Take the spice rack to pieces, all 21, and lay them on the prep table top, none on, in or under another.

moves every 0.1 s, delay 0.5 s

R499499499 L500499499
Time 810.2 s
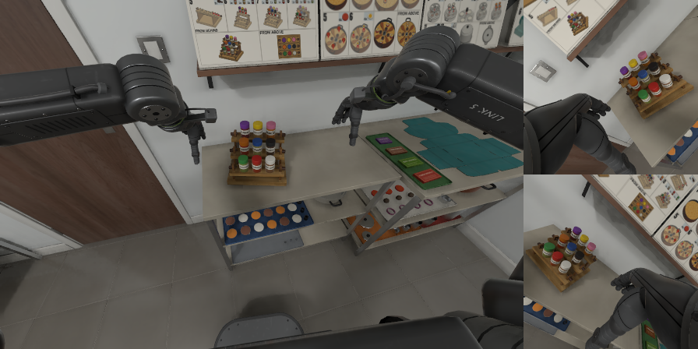C547 R553562344500600500488500599081t513490603i518589604m503589605r489590602l476588586e614539277 L459568334500600500511500401080t513510603i518411604m503410605r489410602l476412586e394527274

hold
R494500498499501503500
R486501497497502508500
R475502495494504515500e496499506 L499500498
R464503492491507522500e495498507
R453502490487510529500e492494509
R444500487481514535500e490495512
R437496484475518540500e488495514
R432492482468522544500e487495515
R429486481460527547500e485494516
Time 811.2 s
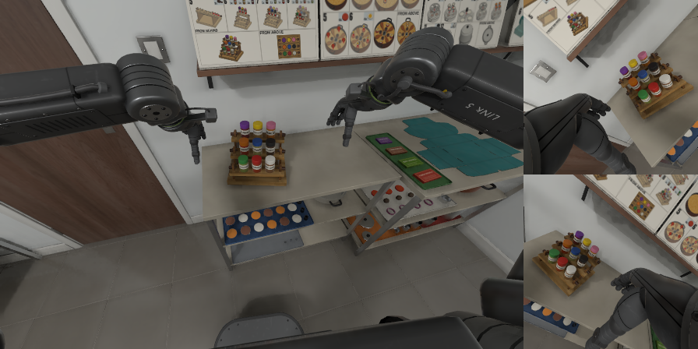C547 R547563343489599496491503600081t513490603i518589604m503589605r489590602l476588586e614539278 L459568334500600500511500401080t513510603i518411604m503410605r489410602l476412586e394527275

R428480482451531549500e483493517
R431475486442536549500e481493518
R435472492433539547500e479493519
R441472499425541545500e478493519
R447475507418543542500e476493519
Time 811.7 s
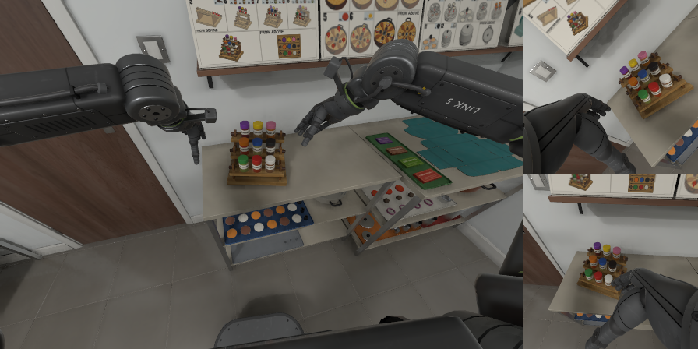C547 R522562337438575476505534594081t513490603i518589604m503590605r489590602l476588586e610536282 L459568334500600500511500401080t513510603i518411604m503410605r489410602l476412586e394527274

R454481515412544539500e475492518
R461489522407544537500e474493518
R468498528404545536500 L500499499
R475508532402545535500
R482518534402547535500
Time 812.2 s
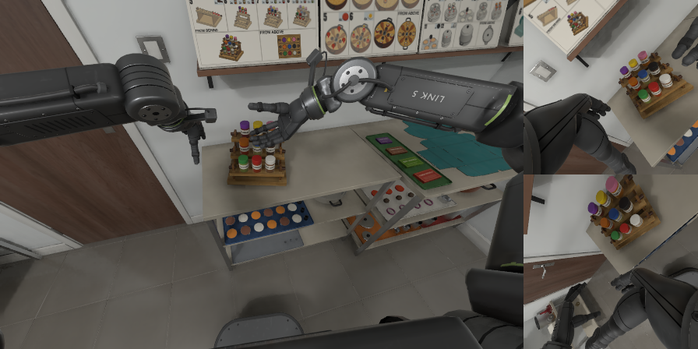C547 R492549333400497491494596528081t513490603i518589604m503590605r489590602l476588586e602533290 L459568334500600500511500401080t513510603i518411604m503410605r489410602l476412586e394527274

R489528535404549536500
R497537534408554536500e472494513
R506546532414558535500e473494511
R515551526423560531500e474495510
R522554518433560526500e476495508
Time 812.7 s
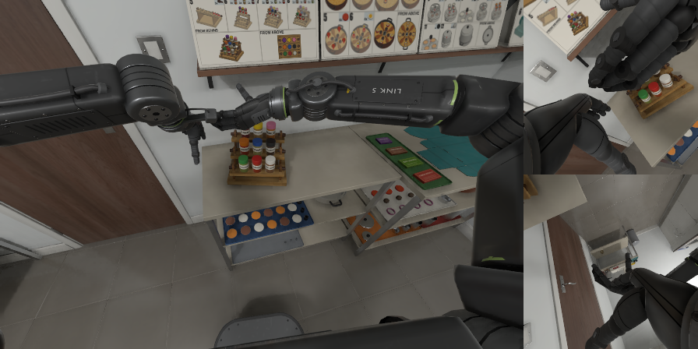C547 R478546347429493570435544438081t513490603i518589604m503590605r489590602l476588586e591529297 L459568334500600500511500401080t513510603i518411604m503410605r489410602l476412586e395527274

R527552509444558521500e479496507
R529549501454554515500e480496506
R529543495463549510500e484495504
R527536491470542506500e484496504
R523528489477534503500e487497503
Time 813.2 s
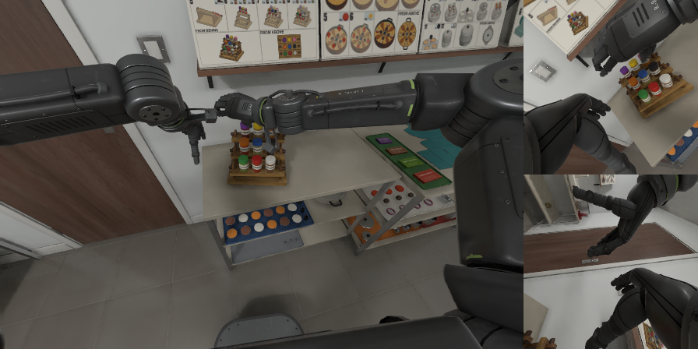C547 R481565361476570568412455514081t513490603i518589604m503590605r489590602l476588586e581527301 L459568334500600500511500401080t513510603i518411604m503410605r489410602l476412586e395527274

R518520490484526501500e490498502
R512512492490517500500e493498501
R507506495
hold
hold
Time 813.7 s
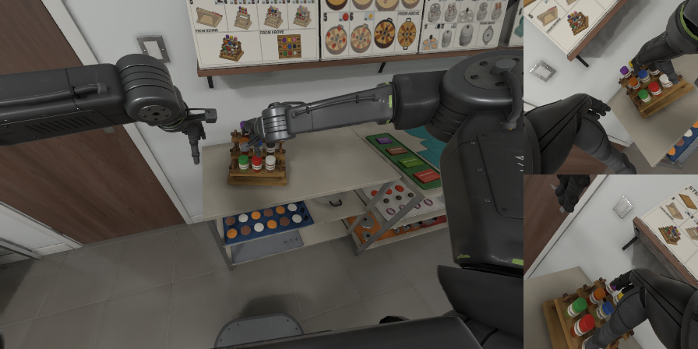C547 R492585359493596526458474587081t513490603i518589604m503590605r490590602l476588586e574525304 L459568334500600500511500401080t513510603i518411604m503410605r489410602l476412586e395527274

hold
hold
hold
hold
R501498498
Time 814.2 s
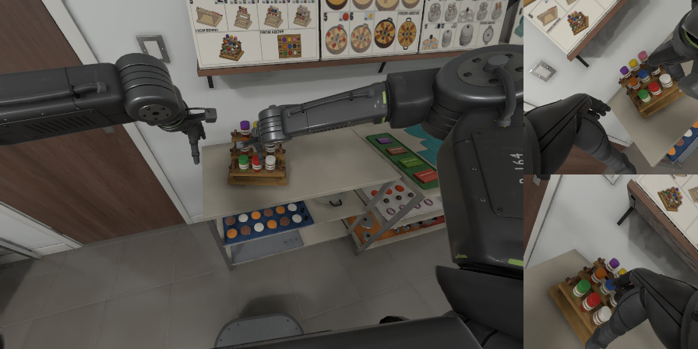C547 R496590357496599515476485596081t513490603i518589604m503590605r489590602l476588586e571524304 L459568334500600500511500401080t513510603i518411604m503410605r489410602l476412586e395527274

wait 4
B504496500
B513490501
B523482501
B532474502
B540468502
B546463502
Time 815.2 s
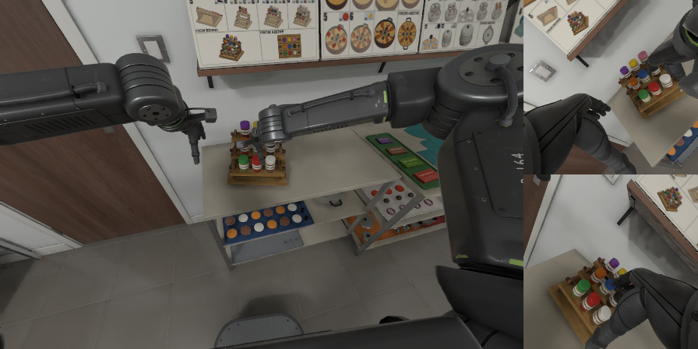C547 R497589357496599515476485596081t513490603i518589604m503590605r489590602l476588586e572524304 L459568334500600500511500401080t513510603i518411604m503410605r489410602l476412586e395527274

B550461503
R500499497500500500500 B551459503
B550460503
B547462502
B543466502
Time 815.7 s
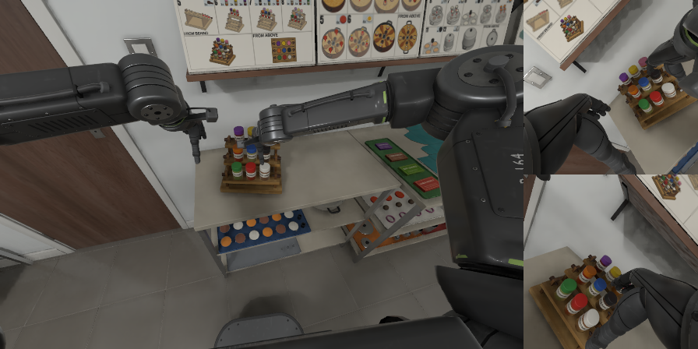C547 R497589358497599515476485596081t513490603i518589604m503590605r489590602l476588586e572525305 L460568335500600500511500401080t513510603i518411604m503410605r489410602l476412586e396527276

B536471502
B528478502
B518486501
B508494500
hold
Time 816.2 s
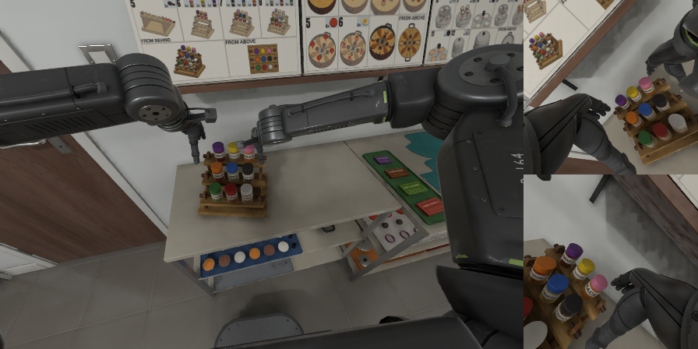C547 R496590356496599515476485596081t513490603i518589604m503590605r489590602l476588586e571524303 L459568334500600500511500401080t513510603i518411604m503410605r489410602l476412586e394527274

hold
hold
R501501502
hold
hold
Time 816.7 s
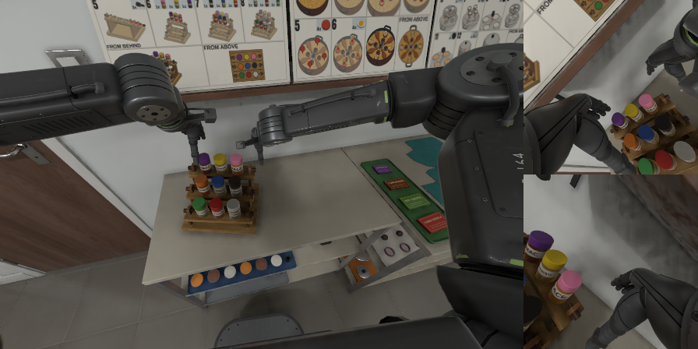C547 R496590356496599515476485596081t513490603i518589604m503590605r489590602l476588586e571524302 L459568333500600500511500401080t513510603i518411604m503410605r489410602l476412586e394527272

hold
hold
hold
hold
R487502502t500502501i500498501m500498500r500498500l500499501 L482509500502499500500e490498488
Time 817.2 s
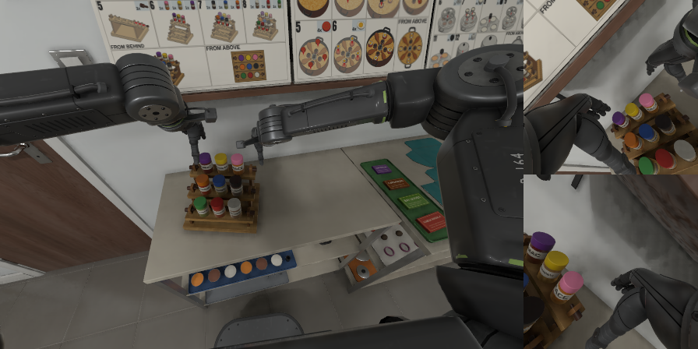C547 R497590357497599515476485596081t513490603i518589604m503590605r489590602l476588586e571524304 L459568334500600500511500401080t513510603i518411604m503410605r489410602l476412586e395527274

R473504505t500504501i500495501m500495500r500495500l500497502 L464519500503497501500e479501477
R460506507t500504501m500495500r500495500 L448527499505496501500e470510469
R456507508t500505500i500495500m500495500r500495500l500497502 L442531498505495501500e468521468
R460511507t500505501i500498500m500499500l500497502 L442533499505495501500e469527468
R468514507t500514501i500494501m500497500r500498500 L444535499505495501500e473527468
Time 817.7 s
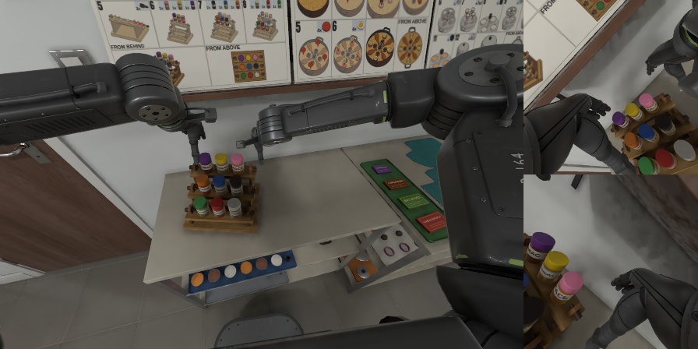C547 R497589357497599515476485596081t513490603i518589604m503590605r489590602l476588586e572524304 L459568334500600500511500401080t513510603i518411604m503410605r489410602l476412586e395527274

R481511504t500501500i500499500m500498500r500499500 L446535500505496501500
R492506502 L447533500505496501500
L446531499505495502500
Ri500501500 L448528497505495502500
L463520497
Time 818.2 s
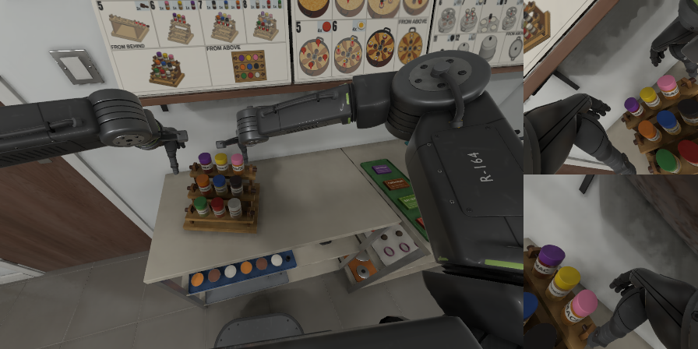C547 R483592360497599514476485596074t513496604i518582605m503584605r490583602l476584588e558527308 L441578334499600506517506402080t513510603i518411604m503410605r489410602l476412586e384532263

hold
L494503499
hold
hold
hold
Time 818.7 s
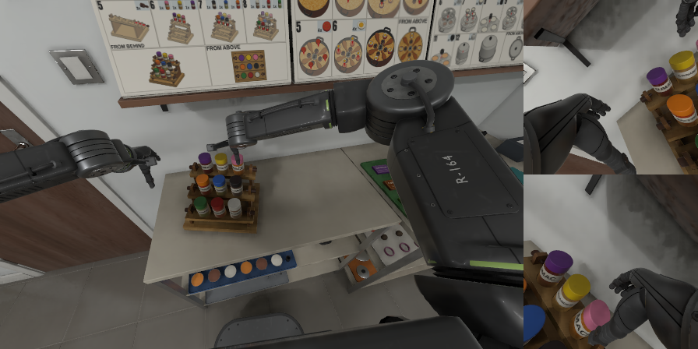C547 R478595361497599515476485596071t513498605i518581605m503582605r490583602l477581589e553530309 L418592335497599513523513403080t513510603i518411604m503410605r489410602l476412586e375543249

hold
hold
R501499499 L502498498
hold
hold
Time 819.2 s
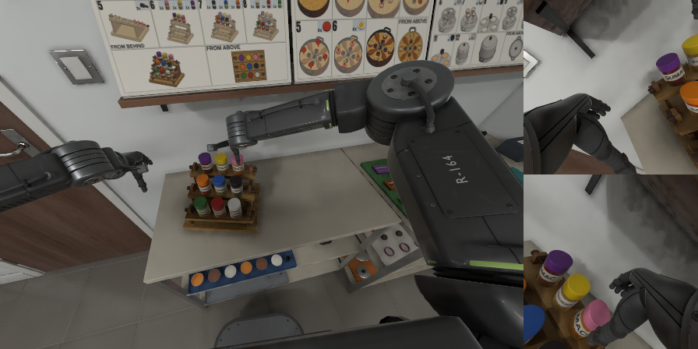C547 R478595361497599515476485596072t513497605i518581605m503582605r490583602l477581589e553530309 L412595335496599514524515404080t513510603i518411604m503410605r489410602l476412586e374545246

L502498499
hold
hold
R503511498t500506500i500495500m500494500r500494500l500495502 L520499513t500496501i500505501m500505500r500505500l500503502e509493524
R504521497t500511500i500489500m500489500r500489500l500489503e503517505 L536499524e519488542
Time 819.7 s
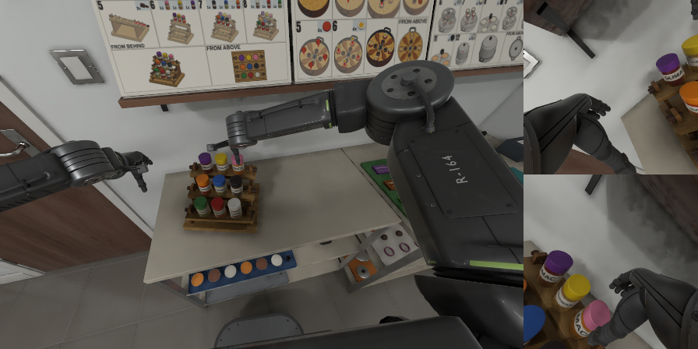C547 R478595361497599515476485596072t513497605i518581605m503582605r490583602l477581589e553530309 L413595334496599514524515404080t513510603i518411604m503410605r489410602l476412586e374545246

R504524497t500512500i500489500m500488500r500488500l500488502e504521505 L536500524i500506501m500505500r500505500l500503502
R504519498t500511500i500489500m500488500r500488500l500488500e504522505 L523500515t500497501i500501500m500501500r500504500l500503502
R502511498t500511500i500489500m500488500r500488500 L509499504501500500500t500492501i500503500m500501500
Rt500510500i500489500m500490500r500490500l500494499 Lt500497500i500501500m500502500
Rt500502500i500499500m500501500r500496500l500499500 Lt500496500i500502500
R501496499t501508498i500497499m500502499 Lt500491501i500506501m500504500
R501477500t502516497i500493498m500500499 Lt500501500i500499500m500501500
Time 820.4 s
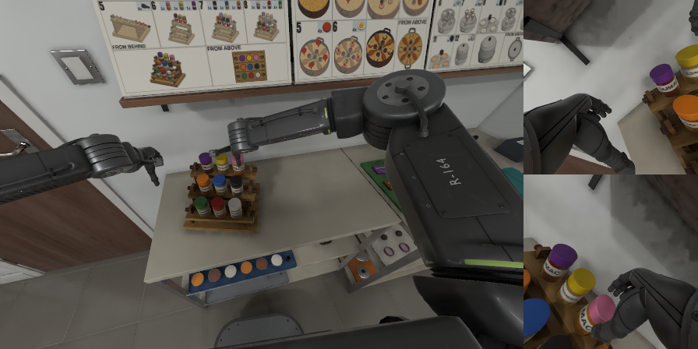C547 R478600361497599515476485596053t513507605i518572606m503572605r490573602l477571593e554534310 L421595340496599514524514404078t513507604i518416605m503415605r490415602l476415587e378542256

R504456501i500491498m500497499 Li500498500
R515453506t501516497i499487498m500494499r500498500l500498500e515476493 L501499499t500506499
R530464513500501500500i499486498m500493499r500496500l500497500e524482493
R544484521500502500500t501516497l500496500e530492494
R552499528500503501500t501517496m500495499l500498500
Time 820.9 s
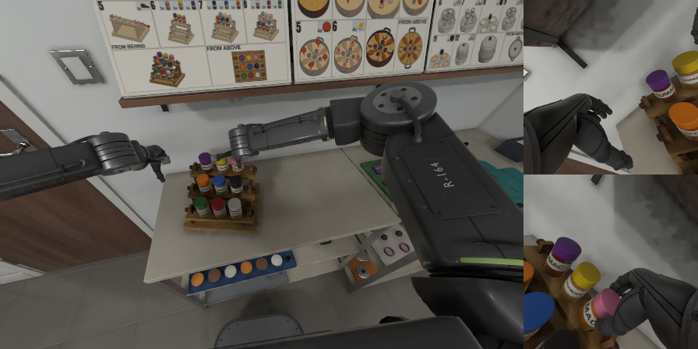C547 R479603361497599515476485596038t512514605i518566606m503564605r490561602l477563592e554537311 L423595341496599515524515404068t513500605i518420606m503418605r490418602l476417589e379542258

R551516529500504500500
R546530528
R543539525500503500500
R543542523500503500500e516524501
R544542521500503500500
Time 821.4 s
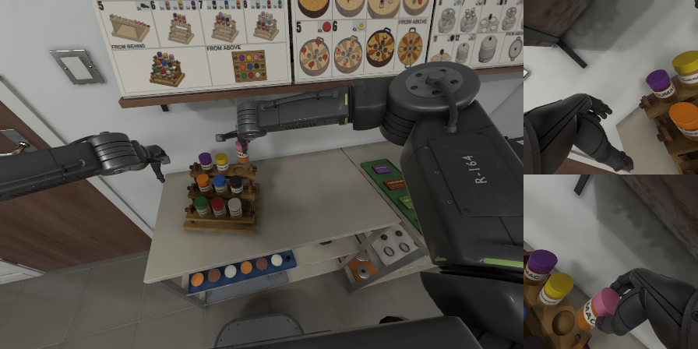C547 R486589365497599515477485596035t513516604i518565605m503562605r490558602l477560592e562530308 L423595342496599515524515404071t513503605i518418606m503418605r490418602l476417589e379542257

R545542519500503500500
R543542519500503500500
R543543520501503500500 L504499501
R542543522501503500500 L520498512
R541543523501503500500e500529501 L538497525
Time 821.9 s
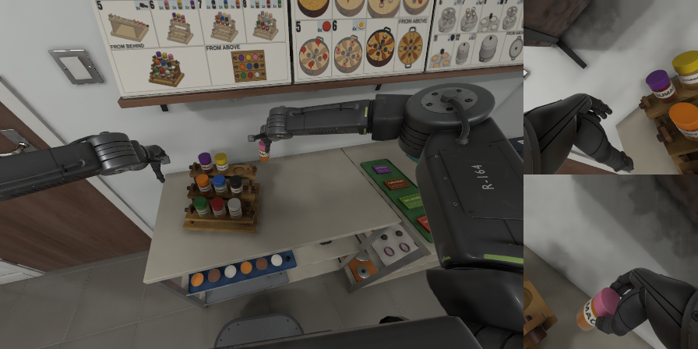C547 R505600376497599515482485597035t513516604i518565605m503562605r490558602l477559592e572537308 L422595341496599515524515404072t513503605i518418606m503418605r490418602l476417589e379542257

R539545523e495528501 L552497537
R536545520501502500500e491528502 L557498542
R525538513e491526501 L557501542
R514528505 L552506537
R505515500 L536506524
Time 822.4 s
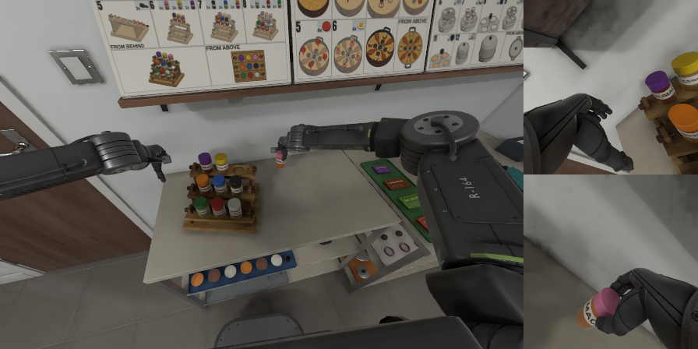C547 R523619385498599514486485598035t513516604i518565605m503562605r490558602l477559592e577548307 L424595343496599515524515404072t513503605i518418606m503418605r490418602l476417589e379542259

L519503512
R499501498
hold
L500500499
hold
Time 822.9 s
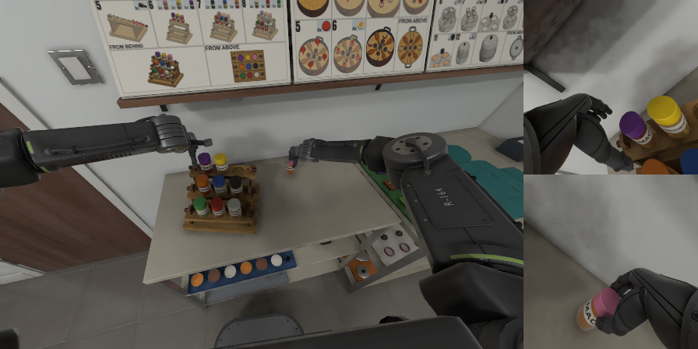C547 R535636392498599515488485598035t513516604i518565605m503562605r490558602l477559592e575559307 L445595359496599514524514404072t513503605i518418606m503418605r490418602l476417589e396539280

R501500498t501509498i500493499m500498499 L499505499t500495500i500504500m500506500r500506500l500503501
R501501498t501500500i500499500m500499500 L497513498t500490500i500510500m500511500r500511500l501508503
R501501497t500499500i500501500m500501500r500501500l500501500 L495519497t500489500i500510500m500512500r500512500e500507501
Rt500499500i500502500m500502500r500502500l500502500 L495519498t500490500i500510500m500512500r500512500l500510502
R500491498t500498500i500502500m500503500r500503500l500503500 L496513499t500490500i500510500m500512500r500512500l500513501
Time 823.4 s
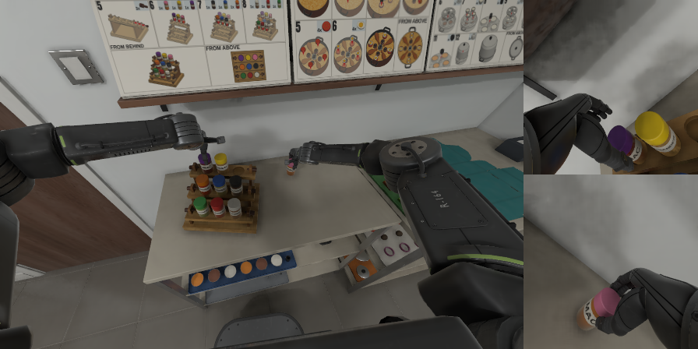C547 R536638393498599515488485598035t513516604i518565605m503562605r490558602l477559592e575560308 L450596362496599515524515404072t513503605i518418606m503418605r490418602l476417589e401540284

R499474498t500497500i500502500m500503500r500504500l500504500 L497507499t500490500i500510500m500510500r500510500l500512500
R492461495t500492500i500508500m500508500r500511500l500513500 Lt500491500i500505500m500505500r500505500l500505500
R481459488500499500500t500487500i500512500m500513500r500518500l501515499e503473501 Lt500501500m500501500r500504500l500504500
R469464483t500486500i500513500m500514500r500517500l501514497 L499488499t500495499i500504499m500503499r500503500l500504500
R462469482499498500500i500507500r500512500l500508497 L499466500t500488497i500509498m500505498
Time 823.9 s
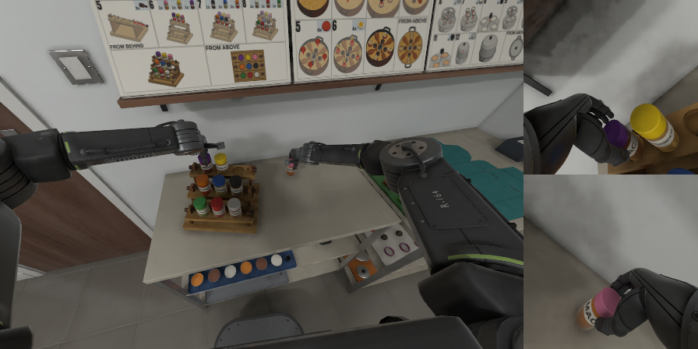C547 R536638392498599515488485598039t513514604i518567606m503564605r490558602l477560592e575560307 L449601362496599515524515404049t513492605i518429606m503431605r490431602l477426592e401542284

R460471482499498500500m501505500l500505498 L491452496500502500500t501482496i500510498m500506498
R459471482 L480452489500505500500t500485498i500507499m500505499
R459471481500498500500e484484504 L465468481500510500500t501484497i499508498
R458472482500497500500e481484504 L451488476500513500500e459502458
R457472482e479484504 L443505480500515500500t501481496i499512498m500509498r500502500l500502500e460508456
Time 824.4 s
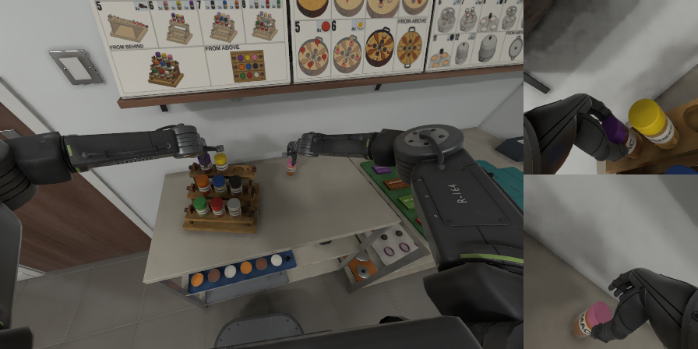C547 R531626390498599516487484598064t513502605i518579606m503577605r490576603l477577591e577552307 L448603362496599514524515404038t513488605i518437606m503437606r490441602l477439592e400543284

R456472481500497500500e478484504 L442514491500515500500r500503500l500503500e469511463
R456474480e477485503 L449522504500513499500
R456475479500497500500 L459531515500510500500
R457477479 L471542517500506500500
R457478480500498500500 L484555511
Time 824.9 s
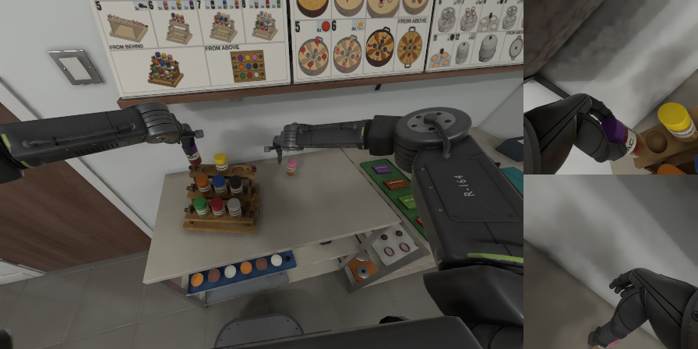C547 R514614383498599515485485598073t513497604i518582606m504582605r490581603l477582589e572545308 L439587358497599515515515402036t513486604i518438605m503437606r490443602l477441592e390537274

R456480479500498500500e470491502 L493563504
R455481478500497501500e468490501 L499566500
R454483477 L501566499
R454486477500497501500 L502567498e511533513
R455492477 L503560497501500500500t500481496r500503499e511531511
